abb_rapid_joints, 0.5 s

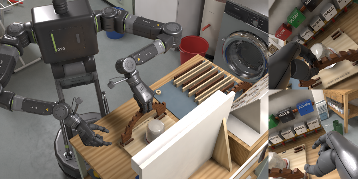R joints 78 27 -93 93 32 -28 120, 556 77 1008, 4 82 -57, 100 -5 0, 30, tips 15 16 124, 15 78 126, 7 44 74, -10 40 66, -21 39 60. L joints 88 54 -88 119 51 -95 87, 468 264 1031, -2 9 -100, -90 -44 -2, 7, tips 14 -36 125, 23 -57 125, 6 -57 126, -10 -43 56, -22 -42 51. Torso joints 346. Base. Camera 1331 5 2107, -67 17 -72, 27 96 -2
T_ROB_R: MoveAbsJ [77.5,26.9,-93.2,92.6,31.9,-28.4,120.2], vmax, fine, tool0;
T_ROB_R: g_MoveTo 30.3;
T_ROB_R: Set_thumb [15.3,15.7,124.4];
T_ROB_R: Set_index [15.3,78.2,125.7];
T_ROB_R: Set_middle [6.6,43.9,74.4];
T_ROB_R: Set_ring [-9.9,39.9,65.9];
T_ROB_R: Set_little [-21.2,38.7,59.8];
T_ROB_L: MoveAbsJ [88.3,54.3,-87.7,118.6,50.6,-95.0,86.6], vmax, fine, tool0;
T_ROB_L: g_MoveTo 6.8;
T_ROB_L: Set_thumb [14.3,-35.6,124.9];
T_ROB_L: Set_index [23.1,-57.4,125.3];
T_ROB_L: Set_middle [6.4,-57.4,126.1];
T_ROB_L: Set_ring [-9.9,-42.5,56.0];
T_ROB_L: Set_little [-21.7,-41.6,50.9];
Set_torso [346.2];
Set_base [0.0,0.0,0.0];

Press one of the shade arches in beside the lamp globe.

T_ROB_R: g_MoveTo 30.4;
T_ROB_R: Set_thumb [15.2,15.8,124.4];
T_ROB_R: Set_index [15.3,78.9,125.6];
T_ROB_R: Set_middle [6.6,43.9,73.7];
T_ROB_R: Set_ring [-9.9,39.9,65.8];
T_ROB_R: Set_little [-20.9,38.6,59.9];
T_ROB_L: MoveAbsJ [87.7,54.4,-87.7,118.0,50.6,-94.2,86.3], vmax, fine, tool0;
T_ROB_L: g_MoveTo 0.0;
T_ROB_L: Set_thumb [15.9,-54.5,118.6];
T_ROB_L: Set_index [21.8,-49.2,122.2];
T_ROB_L: Set_middle [5.7,-47.5,121.9];
T_ROB_L: Set_ring [-10.0,-42.8,55.9];
T_ROB_L: Set_little [-21.3,-41.7,50.8];
